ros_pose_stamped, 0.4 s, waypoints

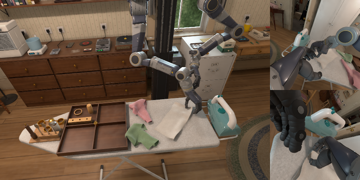R 445 68 899, 8 -19 -98, 57 81 -11, 37, tips 15 21 125, 21 73 126, 4 73 125, -13 73 122, -28 74 109. L 304 75 987, 40 -75 -53, -88 -47 0, 60, tips 15 -9 124, 21 -84 125, 4 -85 126, -12 -85 122, -28 -87 109. Base. Camera 1123 -302 1649, -77 3 -64, 8 100 -5
right_pose: {position: {x: 0.4445, y: 0.0679, z: 0.8994}, orientation: {x: 0.294, y: 0.950, z: -0.077, w: 0.067}}
right_gripper: {position: 0.0368}
right_thumb: {thumb_x: 0.0149, thumb_y: 0.0209, thumb_z: 0.1248}
right_index: {index_x: 0.0210, index_y: 0.0726, index_z: 0.1257}
right_middle: {middle_x: 0.0035, middle_y: 0.0728, middle_z: 0.1252}
right_ring: {ring_x: -0.0126, ring_y: 0.0730, ring_z: 0.1218}
right_little: {little_x: -0.0278, little_y: 0.0744, little_z: 0.1090}
left_pose: {position: {x: 0.3042, y: 0.0747, z: 0.9867}, orientation: {x: 0.751, y: -0.451, z: 0.414, w: 0.249}}
left_gripper: {position: 0.0599}
left_thumb: {thumb_x: 0.0148, thumb_y: -0.0095, thumb_z: 0.1241}
left_index: {index_x: 0.0209, index_y: -0.0843, index_z: 0.1254}
left_middle: {middle_x: 0.0041, middle_y: -0.0846, middle_z: 0.1256}
left_ring: {ring_x: -0.0124, ring_y: -0.0850, ring_z: 0.1218}
left_little: {little_x: -0.0275, little_y: -0.0868, little_z: 0.1090}
base: {forward: 0.0000, left: 0.0000, turn_left: 0.000}

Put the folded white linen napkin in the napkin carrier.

right_pose: {position: {x: 0.4443, y: 0.0672, z: 0.8954}, orientation: {x: 0.294, y: 0.950, z: -0.076, w: 0.067}}
right_gripper: {position: 0.0323}
right_thumb: {thumb_x: 0.0149, thumb_y: 0.0249, thumb_z: 0.1248}
right_index: {index_x: 0.0210, index_y: 0.0680, index_z: 0.1255}
right_middle: {middle_x: 0.0035, middle_y: 0.0698, middle_z: 0.1252}
right_ring: {ring_x: -0.0126, ring_y: 0.0690, ring_z: 0.1218}
right_little: {little_x: -0.0278, little_y: 0.0704, little_z: 0.1090}
left_pose: {position: {x: 0.3050, y: 0.0745, z: 0.9862}, orientation: {x: 0.751, y: -0.450, z: 0.414, w: 0.250}}
left_gripper: {position: 0.0596}
left_thumb: {thumb_x: 0.0149, thumb_y: -0.0096, thumb_z: 0.1241}
left_index: {index_x: 0.0209, index_y: -0.0845, index_z: 0.1254}
left_middle: {middle_x: 0.0042, middle_y: -0.0845, middle_z: 0.1256}
left_ring: {ring_x: -0.0123, ring_y: -0.0852, ring_z: 0.1218}
left_little: {little_x: -0.0275, little_y: -0.0864, little_z: 0.1087}
base: {forward: 0.0002, left: 0.0000, turn_left: 0.000}
